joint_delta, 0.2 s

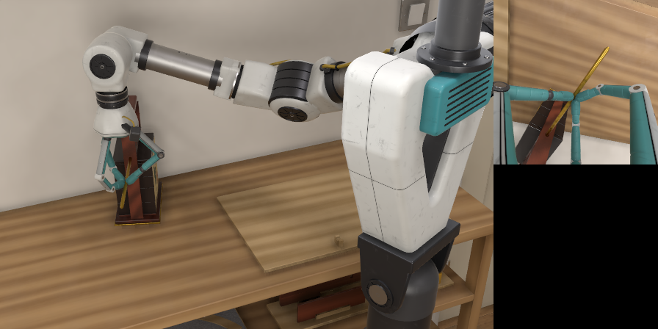R joints 61 0 -45 60 -141 107 170, 608 79 147, 1 -1 -100, 63 77 0, 3, tips 0 -11 167, 5 4 168, -5 3 168. Torso joints 500. Base. Camera -394 725 878, 61 -61 -50, -71 -70 -1

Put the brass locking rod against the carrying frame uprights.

R502502501494500497494497t500503499i495497497m505497497
